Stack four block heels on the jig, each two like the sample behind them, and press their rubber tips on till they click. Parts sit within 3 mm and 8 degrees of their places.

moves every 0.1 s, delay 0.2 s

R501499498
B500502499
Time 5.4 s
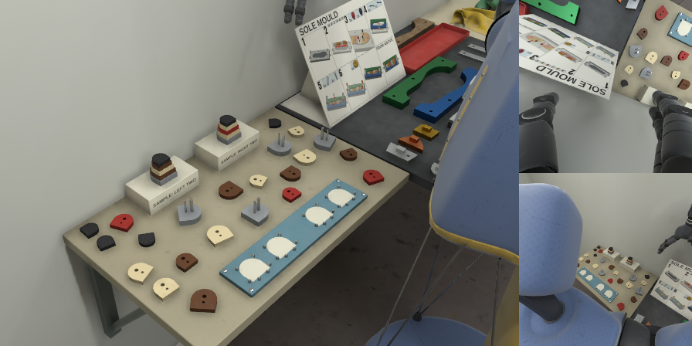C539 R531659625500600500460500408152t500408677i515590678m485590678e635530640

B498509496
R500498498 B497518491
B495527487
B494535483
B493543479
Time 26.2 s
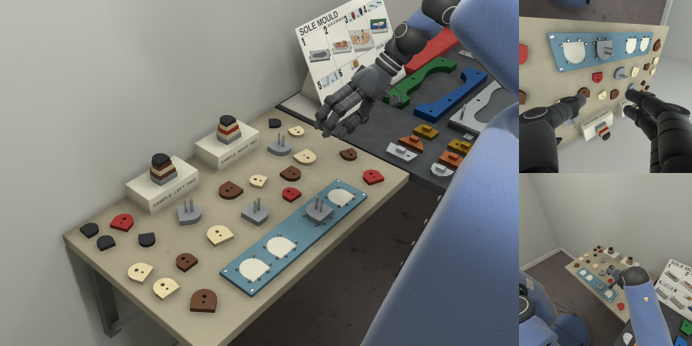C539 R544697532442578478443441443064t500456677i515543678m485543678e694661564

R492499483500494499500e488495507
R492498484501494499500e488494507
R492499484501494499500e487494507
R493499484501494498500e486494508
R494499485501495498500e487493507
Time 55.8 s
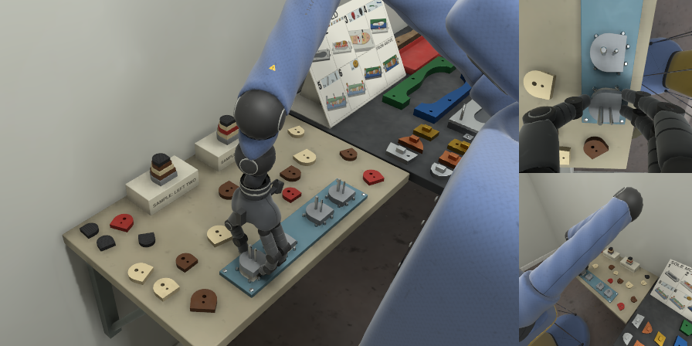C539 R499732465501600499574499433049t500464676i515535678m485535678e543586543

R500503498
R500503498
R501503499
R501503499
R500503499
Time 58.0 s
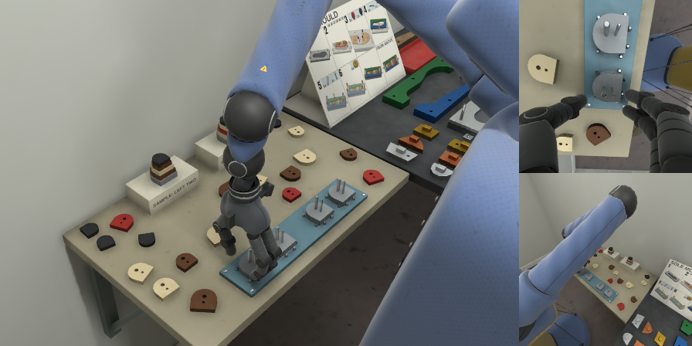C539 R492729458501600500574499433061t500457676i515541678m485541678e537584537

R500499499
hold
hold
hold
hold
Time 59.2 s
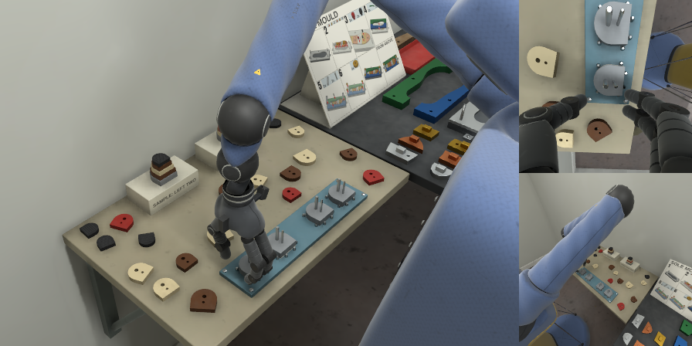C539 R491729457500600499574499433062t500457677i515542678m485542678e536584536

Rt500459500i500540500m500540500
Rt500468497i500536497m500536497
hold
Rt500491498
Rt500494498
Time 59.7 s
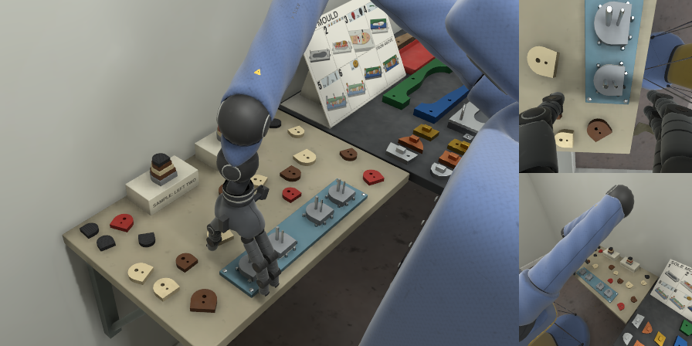C539 R491729457500600499574499433152t500412678i515588679m485588679e537584536

hold
R499499498500501500500t500509500i500492500m500492500
R497499496500504500500t500513500i500488500m500488500
R492499492500511500500t500512500i500489500m500489500
R485500486500521500500t500509499i500490499m500490499
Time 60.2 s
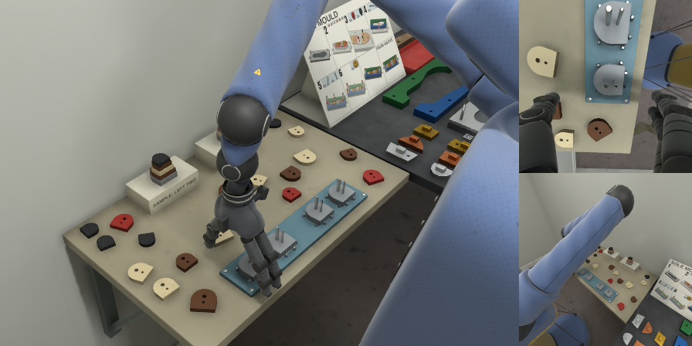C539 R490729457500600499572499431144t500416677i515582679m485582679e536585536

R478502480500531500500t500507499i500490499m500489499e480513487
R472505474500540500500t500506500i500489500m500489500e474518482
R471508473500541500500t500506500i500488500m500488500e474522483
R475510477500536500500t500507500i500488500m500488500e477523485
R482510484500527500500t500508500i500488500m500488500
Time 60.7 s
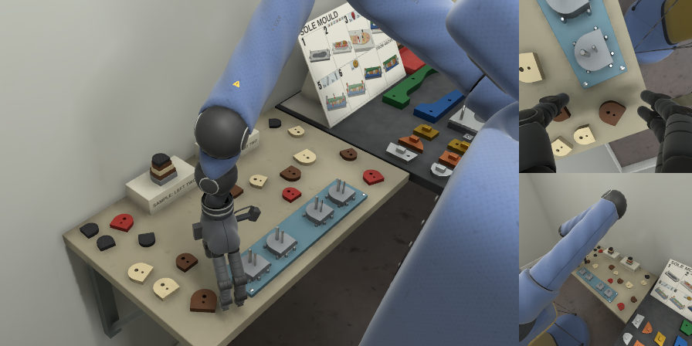C539 R478731446500600499522499402115t500428677i515566678m485565678e525592529

R489509490500515501500t500508500i500488500m500488500
R495508495500506501500t500509500i500488499m500488498
R498505498t500509500i500488494m500488494
R500503499t500509500i500488488m500488488
R501502499500500500500t500509500i500489485m500493491
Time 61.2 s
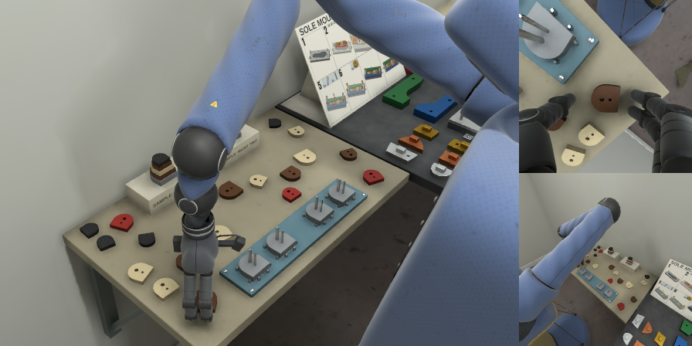C539 R472736442500600499495499400083t500441677i515546676m485546676e520599525

Rt500510499i500496493m500496493
Rt500512492i500497495m500497494
Rt500512487m500497495
Rt500510488i500500499m500501500
Rt500505499i500498498m500497498
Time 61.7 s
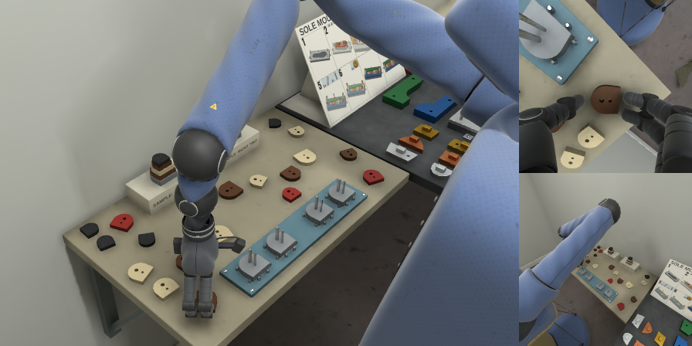C539 R473737442500600499495499400055t500458669i515535662m485536662e520599526

Rt500497503i500500499m500499499
Rt500500498m500499498
R500501498t500502496i500499500m500499500
R500504498t500505496i500497499m500497499
R500506499t500501496i500501500m500501500
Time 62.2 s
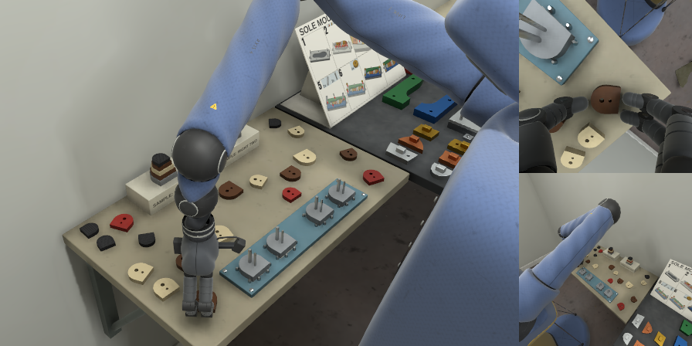C539 R473737442500600499495499400050t500462664i515535661m485535661e520600526

R500507499t500499498
R501506499t500499498
R501503499m500501500
hold
R500500499
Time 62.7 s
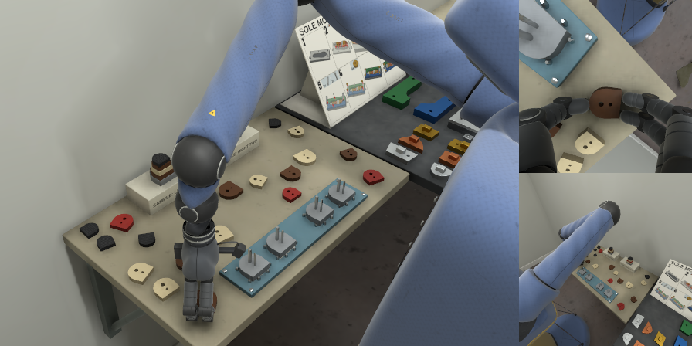C539 R473740442500600499495499400049t500464660i515535661m485535661e519602526

hold
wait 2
Rt500505499i500495499m500495499
hold
Rt500504499
Rt500503499i500499499m500499499
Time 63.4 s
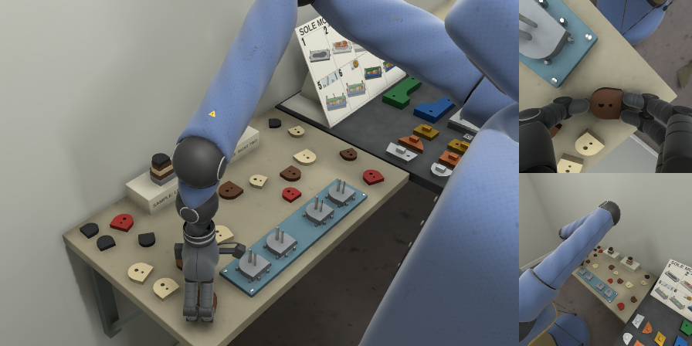C539 R473740442500600499495499400045t500466660i515533661m485533661e519602526

Rt500505498i500498499m500497499
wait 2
Rt500505498i500497499
R500498499
R501494499t500507498i500496499m500496499
R503486500501498500500
R507475504501493500500t500507497i500495498m500495498e511478504
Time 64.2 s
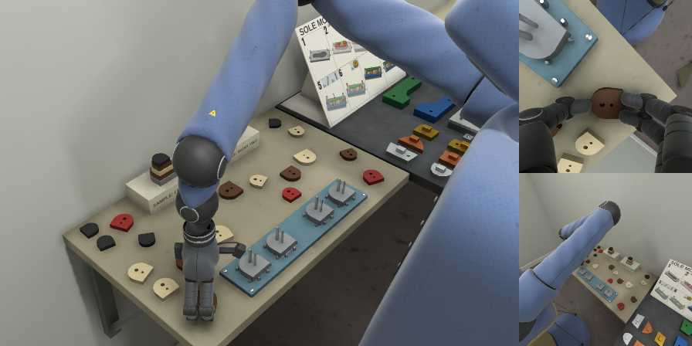C539 R473740442500600499495499400043t500467659i515533660m485532660e519602526

R515467510500485500500e521470510
R525465519500474500500t500508497i500494498m500493498e531466518
R534470526500465500500e537468522
R539477531500460499500e541472526
R538486531500461499500e539480525
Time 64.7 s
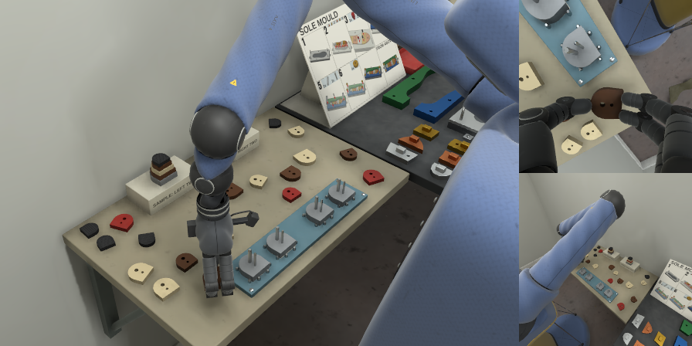C539 R483725450499600499531500405043t500467659i515533660m485533661e531586532

R532493525500467499500e532487521
R523499517500477499500
R512502509501487499500
R503502504501495499500
R500502500
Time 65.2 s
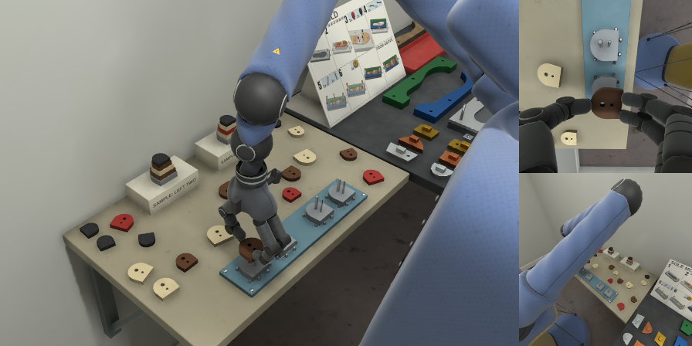C539 R497721462500600499574499433043t500467659i515533660m485533661e546579541

hold
R500500499
R500499499500500500500
hold
hold
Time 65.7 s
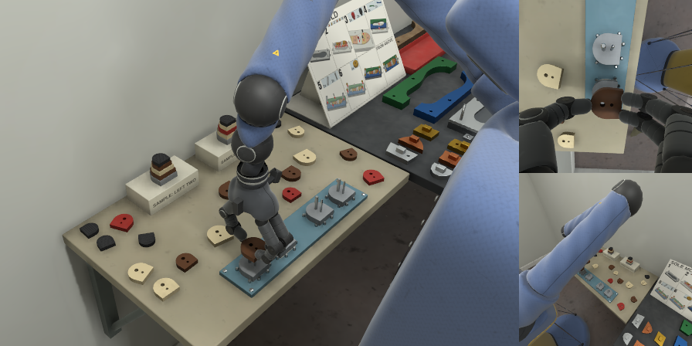C539 R497722462501600500575499433043t500467659i515533660m485533661e545580542

R500500499
R499500500
R498500500
hold
R499501499
R500502499
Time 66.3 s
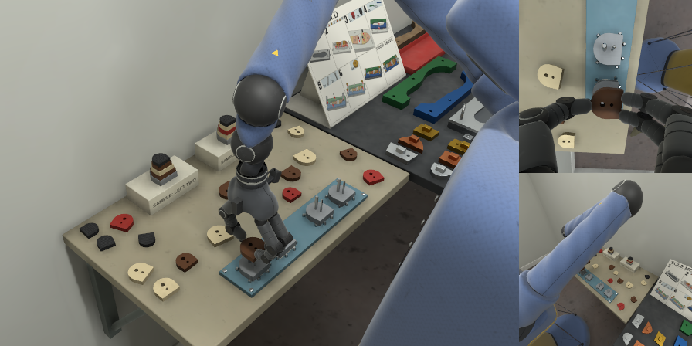C539 R497723463501600499575499433043t500467659i515533660m485533661e545580542

R500503499
R500503499
R500503499
R500504499
R500504499
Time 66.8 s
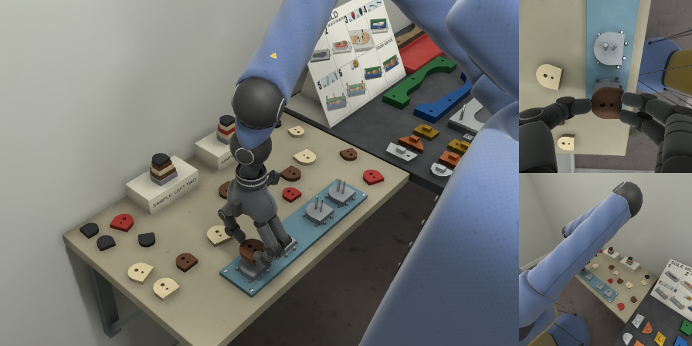C539 R497724463501600499575499433043t500467659i515533660m485533661e544582542

R500504499
R500504499
R500504498
R500503498
R500503499
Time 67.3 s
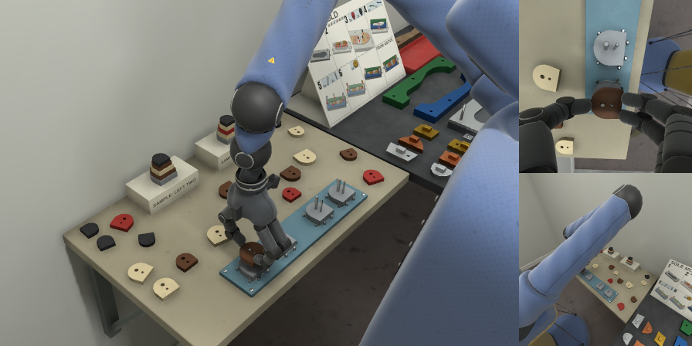C539 R497727463501600499575499433043t500467659i515533660m485533661e543584542

R500503499
R500504499
R500505499
R501505499
R501504499e500502501
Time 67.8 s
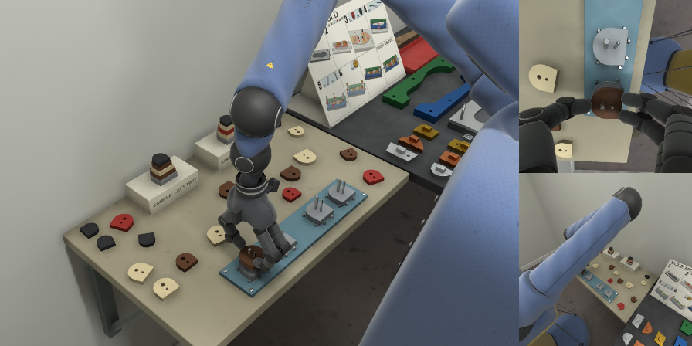C539 R497730463501600499575499433043t500467659i515533660m485533661e542586543

R501504499
R500503499
R500504498
R500504499
R501503499
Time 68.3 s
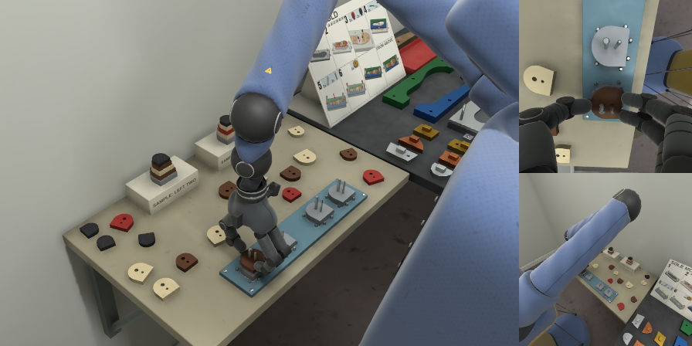C539 R497732463501600500575499433043t500467659i515533660m485533661e541588542

hold
R500501498
R500501498
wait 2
Rt500506498i500496499m500496499
R500499498t500501500i500499500m500499500
R500497498t500499500i500501500m500501500
R500493499t500497500i500503501m500503501
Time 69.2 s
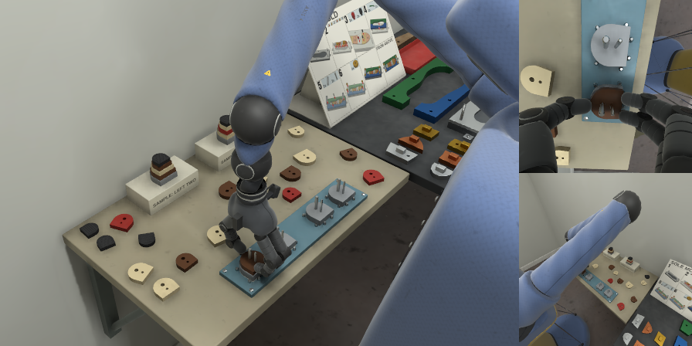C539 R497733463501600499575499433043t500467660i515533660m485532660e541588543

R500485501t500496500i500504503m500504502
R497478504500501500500i500502501m500502501
R490478513500504500500e515486504
R482482523500507500500e516490507
R474492534500510500500e515500511
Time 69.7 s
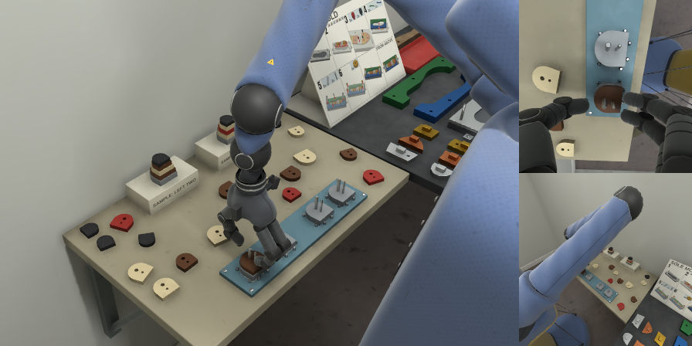C539 R495726466501600499573499432049t500463660i515535662m485535662e546583543

R469501544500512500500e513509514
R469511544500512500500e506515512
R473516535501510500500
R481519522501507501500
R490519509501503501500
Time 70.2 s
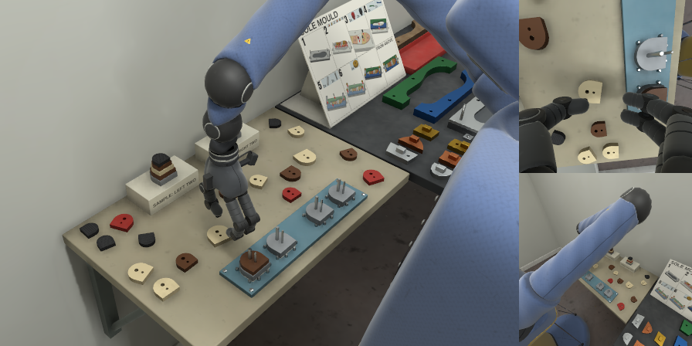C539 R480728487501600498558498419049t500463660i515535662m485535662e550587549

R497517502501501501500
R499512499
R500507498
R500503498
R500500498
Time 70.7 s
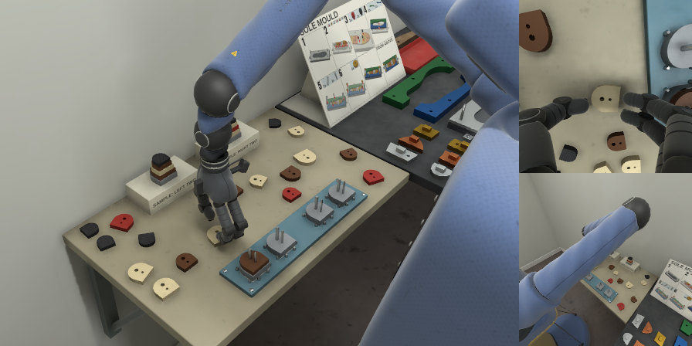C539 R477736489501600499556499417049t500463660i515535662m485535662e548593550

hold
hold
hold
R499503499
R499507498
R500508498
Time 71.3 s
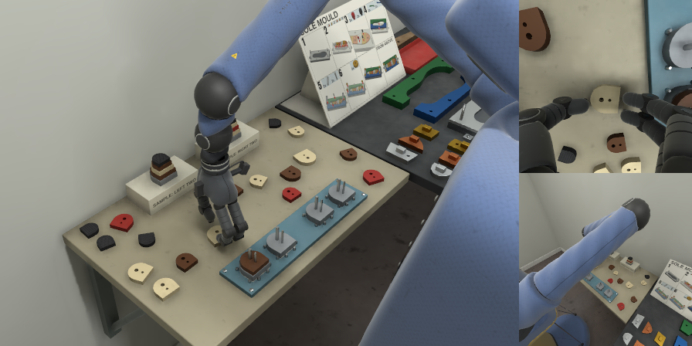C539 R477737489500600499556499417049t500463660i515535662m485535662e547594550

R500507499
R500505499
hold
hold
hold
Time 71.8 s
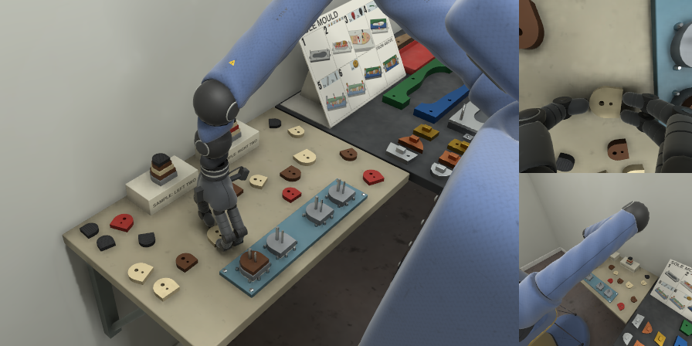C539 R477740489500600499556499417049t500463660i515535662m485535662e546596550

R500499499t500505499i500495499m500495499
hold
Ri500496499m500496499
Rt500498500i500499499
Rt500501499i500497498m500497498
hold
Ri500497499m500497499
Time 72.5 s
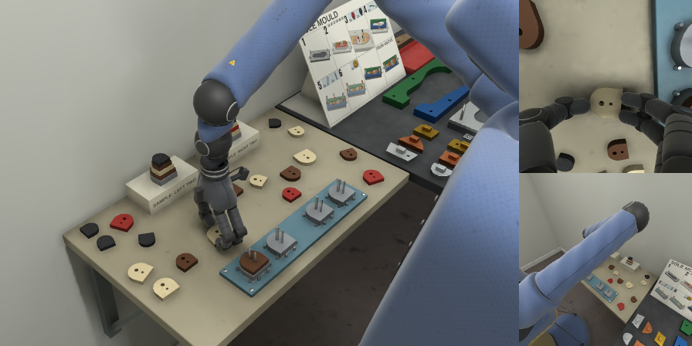C539 R477740489500600499556499417043t500465659i515531660m485531660e546596550

Rt500502499
R501496499t500503499
R502492500i500497499m500497499e503493499
R509483502500499500500t500504498i500496499
R520474505500497500500t500505498m500496499
R536468510500496500500i500495499
R550468512500494499500t500506498m500495499e547476517
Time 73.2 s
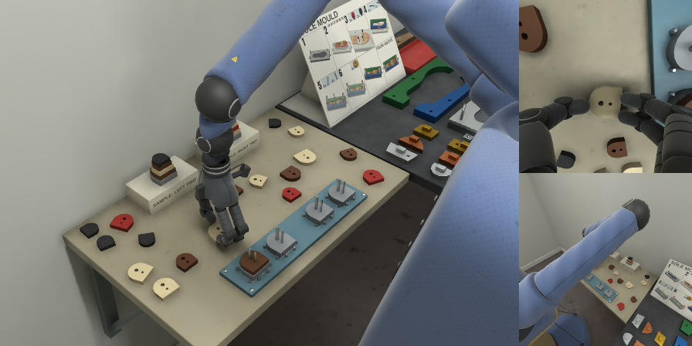C539 R480736490500600499557499418043t500465659i515531660m485531660e552591552

R559471514500493499500i500494498m500495498e555476518
R563477514500492499500t500507497m500494498e559481519
R564485515500492499500e560489520
R563494516500492499500e559496520
R558500515500492499500e554502517
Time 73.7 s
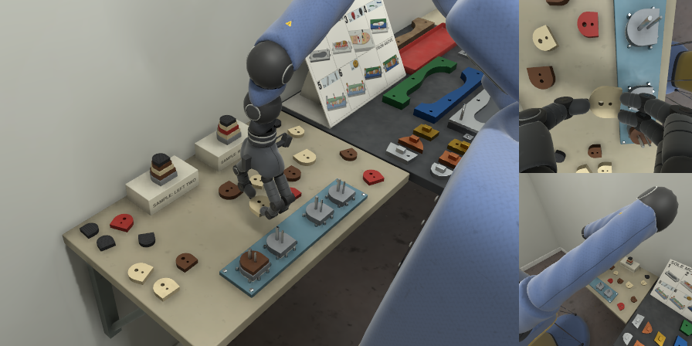C539 R508722498500600499566500425043t500465659i515531660m485530660e581579562

R550503511500493499500e546505513
R537503506500495498500
R520502503
R508501501
hold
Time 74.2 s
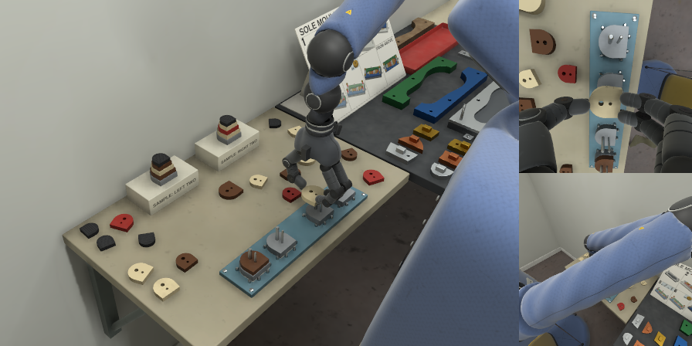C539 R534722505500600499575499433043t500465659i515531660m485530660e602580568

R501499499
hold
hold
hold
hold
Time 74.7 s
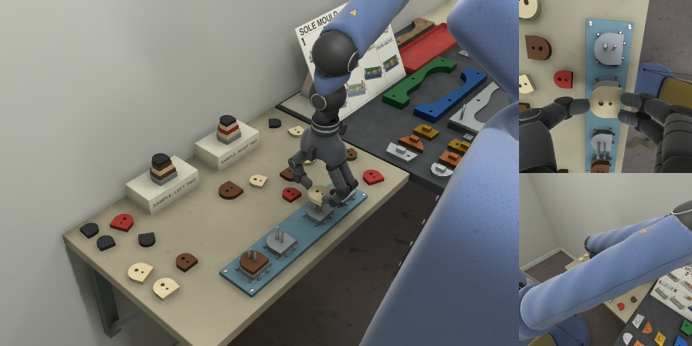C539 R536723505501600499575499433043t500465659i515531660m485530660e602581568

R500500498
R500500498500499500500
R500501498
R500501498
R500502499
R500502499
R500503499
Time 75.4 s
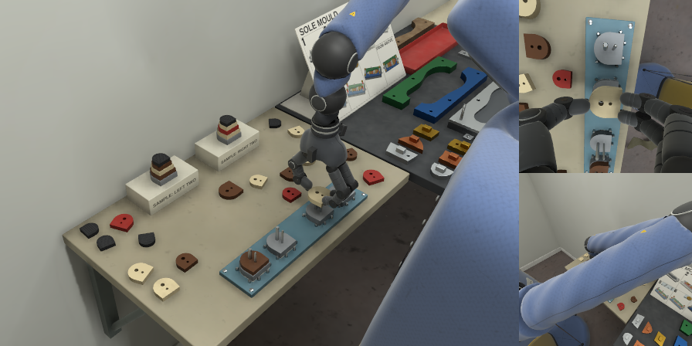C539 R535724505501600499575499434043t500465659i515531660m485530660e602581569

R500503499
R500503499
R500503499
R500504499
R500503498
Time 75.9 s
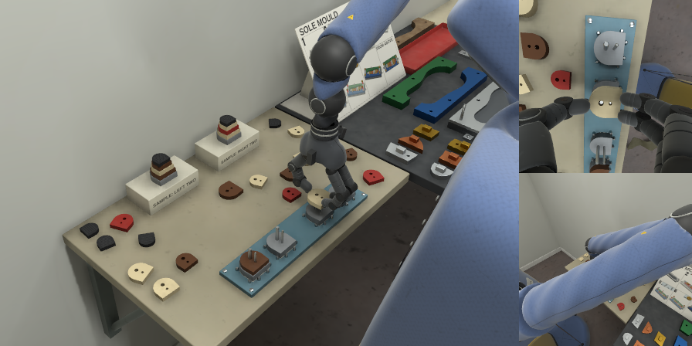C539 R535726505501600499575499434043t500465659i515531660m485530660e601583569

R501503498
R501503498
R500504498
R499504498
R499505499
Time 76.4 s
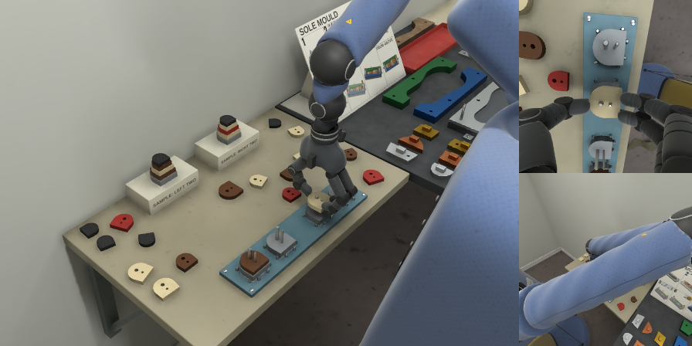C539 R536728505501600499575499434043t500465659i515531660m485530660e600585570

R500504499
R500504499
R500504499e503510505
R500504499e504516507
R500504499e505519508
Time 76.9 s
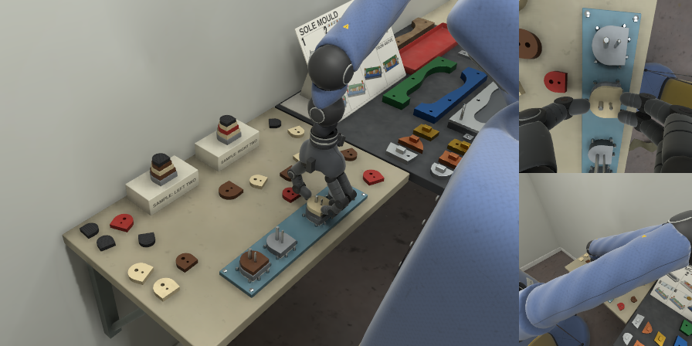C539 R535731505501600499575499434043t500465659i515531660m485530660e598588571

R499503498e503516506
R499501498
R500500498
hold
hold
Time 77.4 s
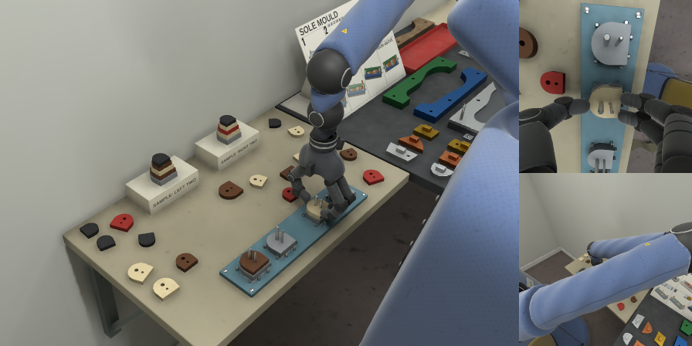C539 R535733505501600499575499434043t500465659i515531660m485530660e599594573

hold
R500499499t500504499i500497499m500497500
R500498499t500499500i500499500m500499500
Rt500499501i500502500m500502500
R500496499t500498503i500503500m500503500
R500487498501501500500t500498504i500504501m500504500
R500477500501503500500t500500499i500504502m500504502
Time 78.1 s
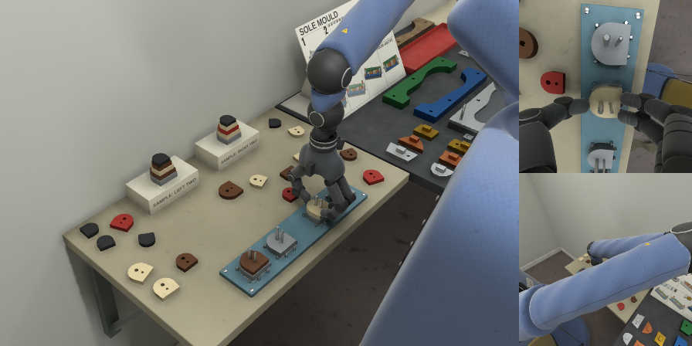C539 R535733505501600499575499434044t500464660i515531660m485531660e599593573

R499476507500509500500t500500498m500503501
R498480518500517500500e528492502
R498489534500529500500e535499505
R498495546500538500500e539506507
R498502551500544500500e536514508
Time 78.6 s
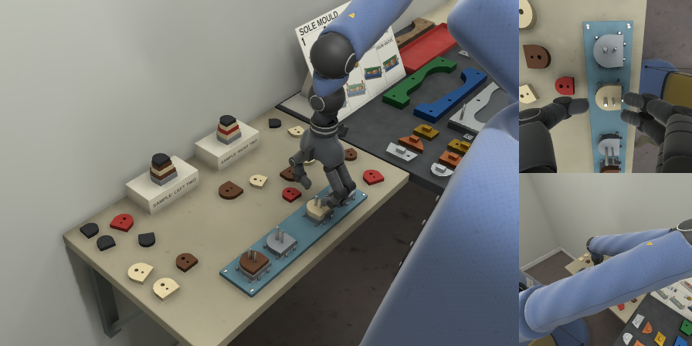C539 R535723511500600500561499421050t500463660i515536662m485536662e610588573

R496507555500547500500e531517508
R496511554501548500500e524519507
R496513554501548500500e521520507
R498514553501547500500e518520506
R500513550501544500500e517520506
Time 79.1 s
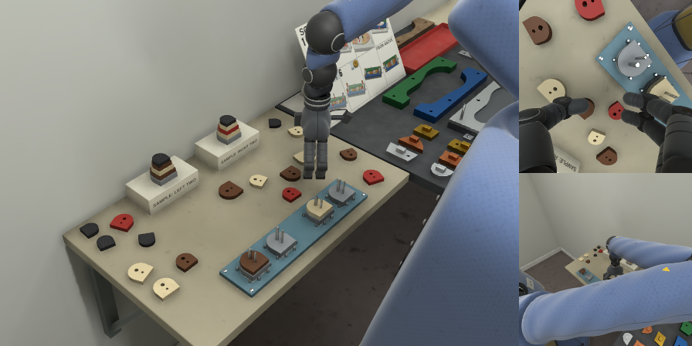C539 R533727540500600498482498402050t500463660i515536662m485536662e625596577

R500511540501536500500e513518505
R500509530502528500500e506512503
R499508516502516500500
R498507507501507500500
R499505502
